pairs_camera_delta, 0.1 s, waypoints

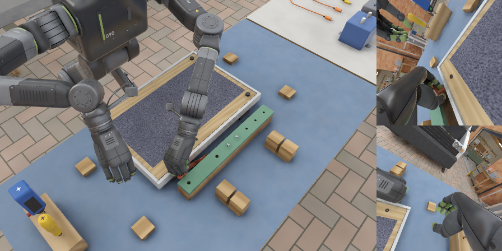R -169 111 822, 1 60 80, 51 69 -52, 30, tips 15 25 124, 21 69 125, 4 70 125, -13 70 121, -28 72 109. L -20 146 954, 24 78 58, 70 -56 45, 4, tips 15 -33 124, 16 -59 125, 7 -44 64, -10 -43 57, -22 -41 52. Base. Camera 904, 0 -60 -80

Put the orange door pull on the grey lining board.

R: position x=+1 y=+0 z=+0 rotation rx=+0.5 ry=+0.2 rz=+0.3 thumb thumb_x=+0 thumb_y=+0 thumb_z=+0 index index_x=+0 index_y=+0 index_z=+0 middle middle_x=+0 middle_y=+0 middle_z=+0 ring ring_x=+0 ring_y=+0 ring_z=+0 little little_x=+0 little_y=+0 little_z=+0 | L: position x=+5 y=-13 z=-9 rotation rx=-6.9 ry=-5.6 rz=+4.2 grip=-4 thumb thumb_x=+0 thumb_y=-6 thumb_z=-1 index index_x=+1 index_y=+6 index_z=-1 middle middle_x=+0 middle_y=+1 middle_z=+2 ring ring_x=+0 ring_y=+0 ring_z=+0 little little_x=+0 little_y=-1 little_z=+0 | base forward=+0 left=+0 turn_left=+0.0
